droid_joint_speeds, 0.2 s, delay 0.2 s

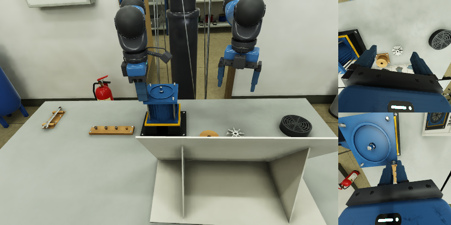R joints -11 14 89 0 -103 97, 512 -135 170, 0 0 -100, 100 6 0, 15. L joints -7 5 101 0 -105 -13, 460 171 169, 0 0 -100, 34 94 0, 94. Torso joints 840. Camera 1042 -4 525, -78 -7 -63, -5 100 -6

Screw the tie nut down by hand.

[-0.01, 0.02, -0.03, 0.00, 0.01, -0.97, 0.84, 0.00, 0.00, 0.00, 0.00, 0.00, 0.00, 0.00, 0.000]
